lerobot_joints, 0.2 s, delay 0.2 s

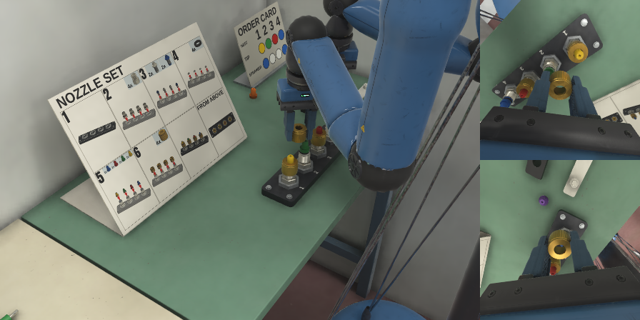R joints -11 -11 120 -1 -108 -116, 355 -167 125, 1 -1 -100, -81 -59 0, 33. L joints -39 -4 112 0 -108 -9, 337 12 120, 0 0 -100, 74 67 0, 33. Torso joints 831. Base. Camera -109 891 812, 44 -65 -62, -82 -57 1
{"right_j1.pos": -10.5, "right_j2.pos": -11.3, "right_j3.pos": 119.9, "right_j4.pos": -0.7, "right_j5.pos": -108.3, "right_j6.pos": -115.7, "right_grip.pos": 35, "left_j1.pos": -38.5, "left_j2.pos": -3.5, "left_j3.pos": 111.6, "left_j4.pos": 0.0, "left_j5.pos": -108.1, "left_j6.pos": -9.1, "left_grip.pos": 35, "t1.pos": 830.8, "forward.pos": 0.0, "left.pos": 0.0, "turn_left.pos": 0.0}

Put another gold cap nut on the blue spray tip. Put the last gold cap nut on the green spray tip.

{"right_j1.pos": -17.4, "right_j2.pos": -14.3, "right_j3.pos": 121.3, "right_j4.pos": -0.1, "right_j5.pos": -107.1, "right_j6.pos": -117.5, "right_grip.pos": 25, "left_j1.pos": -38.5, "left_j2.pos": -3.5, "left_j3.pos": 111.5, "left_j4.pos": 0.0, "left_j5.pos": -108.1, "left_j6.pos": -9.1, "left_grip.pos": 26, "t1.pos": 830.9, "forward.pos": -0.1, "left.pos": -0.1, "turn_left.pos": 0.0}
